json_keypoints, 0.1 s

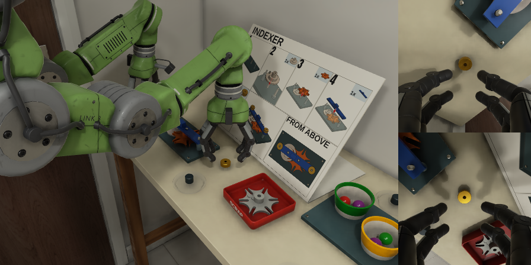R 492 -66 57, -5 -6 -100, 80 -60 0, 49, tips 18 -33 147, 18 32 147, -18 33 147, -18 -33 146. L 452 284 58, -8 11 -99, -79 -61 0, 35, tips 18 26 147, 18 -26 147, -18 -26 146, -18 26 146. Base. Camera 63 -575 569, 47 68 -56, 82 -58 -1
{"right": {"points": [498.2, -58.2, 176.4, 464.2, -45.3, 56.9, 519.9, -86.5, 56.7], "thumb": [18.3, -33.0, 146.6], "index": [18.4, 32.3, 146.6], "middle": [-18.4, 32.7, 146.6], "ring": [-18.4, -32.8, 146.4]}, "left": {"points": [462.3, 271.1, 177.4, 430.4, 266.8, 58.5, 474.4, 300.6, 58.4], "thumb": [18.2, 25.7, 146.7], "index": [18.4, -25.7, 146.5], "middle": [-18.4, -25.6, 146.4], "ring": [-18.4, 25.6, 146.4]}, "base": [0.0, 0.0, 0.000]}

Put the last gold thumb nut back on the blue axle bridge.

{"right": {"points": [499.1, -57.8, 162.8, 466.5, -45.9, 43.3, 519.3, -85.0, 43.1], "thumb": [18.3, -30.0, 146.6], "index": [18.4, 29.3, 146.6], "middle": [-18.4, 29.7, 146.6], "ring": [-18.4, -29.8, 146.4]}, "left": {"points": [461.8, 271.3, 163.7, 429.8, 266.9, 44.8, 473.9, 300.8, 44.7], "thumb": [18.2, 25.8, 147.0], "index": [18.4, -26.0, 146.6], "middle": [-18.4, -25.9, 146.5], "ring": [-18.4, 26.0, 146.5]}}
